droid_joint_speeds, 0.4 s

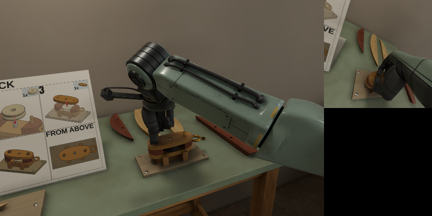R joints 15 23 86 -31 -88 55, 641 -252 77, 0 0 -100, 26 -97 0, 0, tips 22 42 129, 25 68 131, 8 52 85, -13 49 75. Torso joints 726. Base. Camera 416 231 378, 36 -86 -36, -93 -36 -6

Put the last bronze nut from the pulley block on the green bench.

[0.22, -0.17, 0.26, 0.61, 0.44, -1.19, 1.00, 0.001, 0.004, 0.002, 0.000, 0.000, 0.000, 0.000, 0.000, -0.010, 0.000, 0.001, -0.007, 0.000, 0.000, 0.000, 0.000]
